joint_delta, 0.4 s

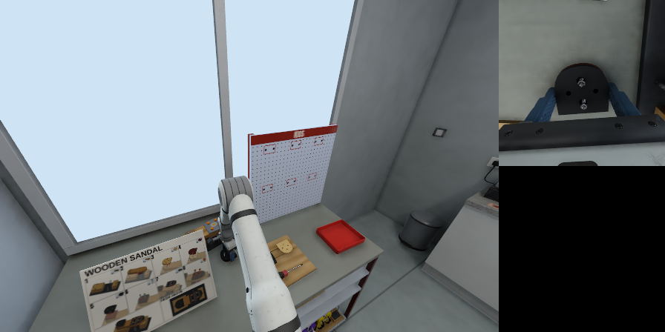R joints 5 55 96 0 28 -105, 619 -43 17, 0 0 -100, 98 18 0, 76. Torso joints 560. Base. Camera 7 111 843, 82 -38 -43, -42 -91 0

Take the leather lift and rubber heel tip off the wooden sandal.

R500504498500499501518
